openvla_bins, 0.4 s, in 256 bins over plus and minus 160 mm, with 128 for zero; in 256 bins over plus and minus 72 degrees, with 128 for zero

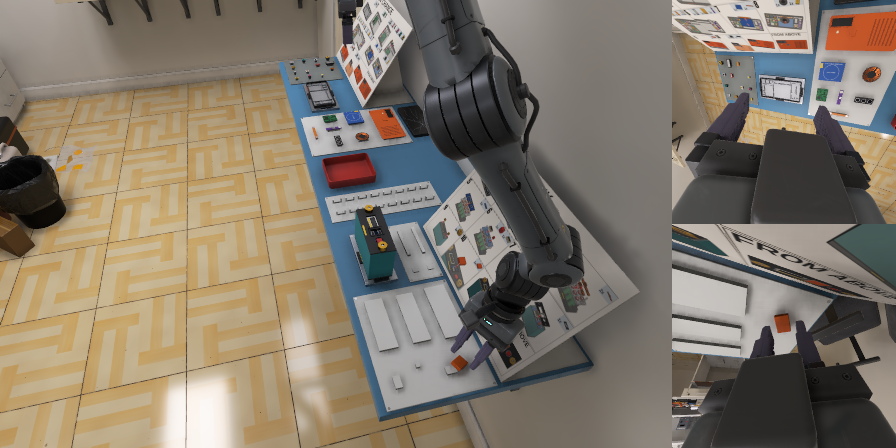R 253 249 802, -27 79 55, 66 57 -49, 34. L 32 -591 1247, 4 38 93, 4 92 -38, 94. Base. Camera 1622, 0 -68 -73

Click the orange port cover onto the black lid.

124 139 139 127 129 129 91 128 128 128 128 128 128 255 128 128 128
